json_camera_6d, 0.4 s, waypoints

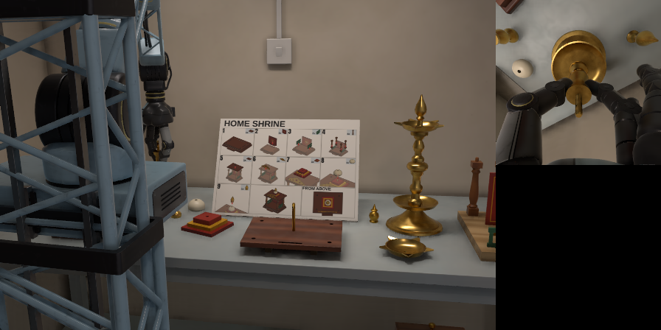R -281 -27 1661, 2 97 24, -65 -17 74, 15, tips 0 -20 175, 30 95 176, 0 18 178, -30 94 176. Camera 521, -2 -97 -25
{"arm": {"position": [-0.281, -0.027, 1.661], "rotation": [-0.756, 0.176, -0.630, -0.654, -0.170, 0.738], "gripper": 0.015, "thumb": [0.000, -0.020, 0.175], "index": [0.030, 0.095, 0.176], "middle": [0.000, 0.018, 0.178], "ring": [-0.030, 0.094, 0.176]}}

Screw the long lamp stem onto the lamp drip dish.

{"arm": {"position": [-0.280, -0.027, 1.661], "rotation": [-0.922, 0.112, -0.371, -0.387, -0.219, 0.896], "gripper": 0.000, "thumb": [0.000, -0.005, 0.169], "index": [0.030, 0.094, 0.176], "middle": [0.000, -0.003, 0.170], "ring": [-0.030, 0.094, 0.176]}}
